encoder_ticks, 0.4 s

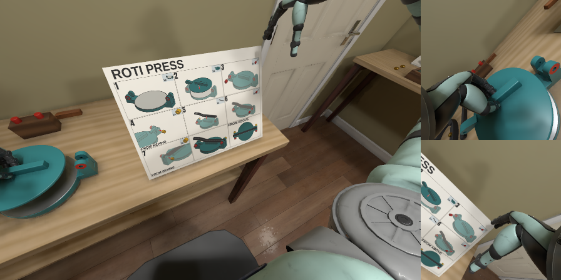R joints 77 97 -26 110 130 -111 73, 458 -350 306, 0 0 -100, 100 0 0, 81, tips 13 -10 103, 18 89 104, 3 89 105. L joints 74 98 -62 132 86 -74 87, 465 301 98, 1 0 -100, -100 -4 -1, 11, tips 12 -28 104, 18 -51 105, 3 -52 105. Torso joints 205. Base. Camera 156 -32 439, 54 -29 -79, -39 -92 7
2924,3156,1750,3298,3522,788,2883,81,13,-10,103,18,89,104,3,89,105,2893,3162,1344,3549,3024,1210,3036,11,12,-28,104,18,-51,105,3,-52,105,205,0,0,2048

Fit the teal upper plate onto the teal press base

2922,3160,1751,3300,3522,791,2882,81,13,-10,103,18,89,104,3,89,105,2867,3152,1335,3554,2980,1225,3052,0,14,-45,97,17,-40,100,3,-47,102,205,0,0,2048
